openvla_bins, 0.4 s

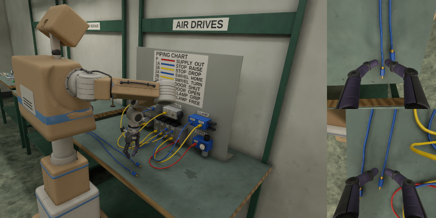R -174 247 1105, -13 92 36, 61 -21 76, 13, tips 0 -15 146, 0 15 146. L -541 109 1463, -5 95 31, -69 19 -70, 14, tips 0 16 146, 0 -15 146. Base. Camera 631, 6 -95 -31

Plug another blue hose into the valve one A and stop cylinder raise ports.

142 139 125 129 117 125 27 128 128 128 128 128 128 116 133 140 127 140 132 29 128 128 128 128 128 128 128 128 128
